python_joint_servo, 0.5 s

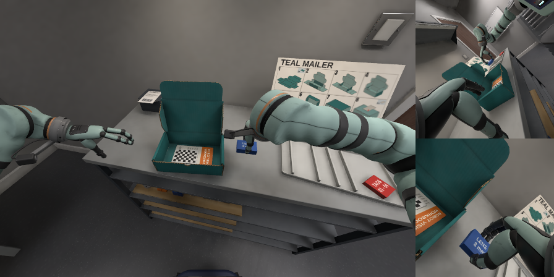R joints 87 56 -52 126 106 -133 138, 497 -121 952, 0 0 -100, 99 -16 0, 35, tips 13 14 104, 18 62 105, 4 62 106. L joints 32 69 3 104 144 -87 -24, 486 280 944, 10 -36 -93, -25 89 -38, 81, tips 13 10 103, 18 -90 104, 3 -90 105. Torso joints 156. Base. Head 0 31. Camera 210 1 1269, 70 0 -71, 0 -100 0
right.servo_j([1.510, 0.972, -0.910, 2.202, 1.857, -2.322, 2.401])
right.gripper.move(0.035)
right.move_thumb(0.013, 0.014, 0.104)
right.move_index(0.018, 0.062, 0.105)
right.move_middle(0.004, 0.062, 0.106)
left.servo_j([0.558, 1.202, 0.044, 1.810, 2.516, -1.524, -0.411])
left.gripper.move(0.081)
left.move_thumb(0.013, 0.010, 0.103)
left.move_index(0.018, -0.090, 0.104)
left.move_middle(0.003, -0.090, 0.105)
torso.move(0.156)
base.move(0.000, 0.000, 0.000)
head.move(-0.001, 0.549)

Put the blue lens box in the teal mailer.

right.servo_j([1.646, 0.719, -1.026, 2.053, 1.846, -2.348, 2.488])
right.gripper.move(0.020)
right.move_thumb(0.014, 0.028, 0.102)
right.move_index(0.018, 0.054, 0.104)
right.move_middle(0.004, 0.057, 0.104)
left.servo_j([0.558, 1.203, 0.046, 1.811, 2.517, -1.524, -0.410])
left.move_middle(0.003, -0.089, 0.105)
head.move(-0.003, 0.549)
